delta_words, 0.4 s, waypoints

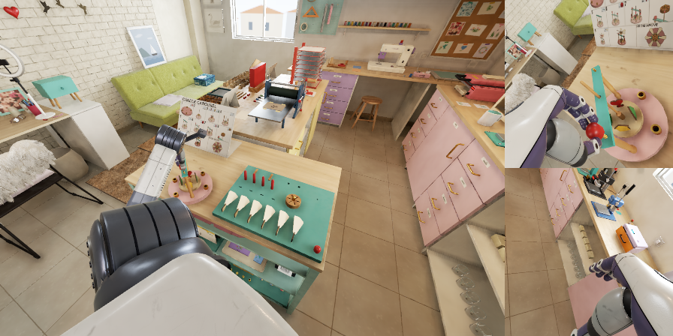R 446 296 104, 0 100 0, 93 0 38, 96, tips 15 -12 123, 21 106 124, 4 106 125, -13 107 122, -28 104 102. L -289 490 561, -1 100 4, 57 4 -82, 17, tips 15 -31 124, 24 -64 126, 6 -63 124, -10 -43 56, -22 -42 51. Head 51 42. Camera 718, 0 67 74, 100 0 0

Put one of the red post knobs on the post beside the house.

R right 0 L right 1 down 13 near 1 tipaway 1 tipright 1 close 15t501487497i499508498m500505498r500500500l501501501
